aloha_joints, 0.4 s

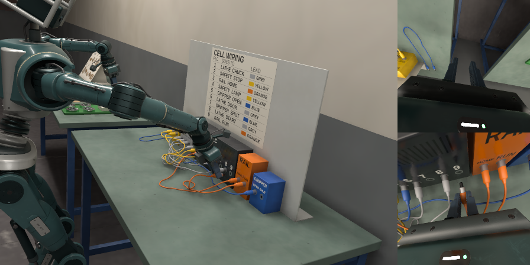R joints 95 63 -116 86 -102 43 31, 580 -411 59, 50 -1 -87, 0 -100 1, 14. L joints 132 80 -125 116 88 -77 -145, 433 379 195, 32 -1 -95, 1 100 0, 28. Torso joints 411. Base. Camera -95 -1411 572, 48 83 -29, 88 -47 11
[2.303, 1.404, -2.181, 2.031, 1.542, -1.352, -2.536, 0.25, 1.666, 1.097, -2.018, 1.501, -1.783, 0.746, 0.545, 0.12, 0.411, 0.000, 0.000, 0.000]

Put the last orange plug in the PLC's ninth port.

[2.303, 1.405, -2.180, 2.033, 1.542, -1.353, -2.535, 0.25, 1.653, 1.048, -2.001, 1.428, -1.745, 0.749, 0.517, 0.00, 0.411, 0.000, 0.000, 0.000]
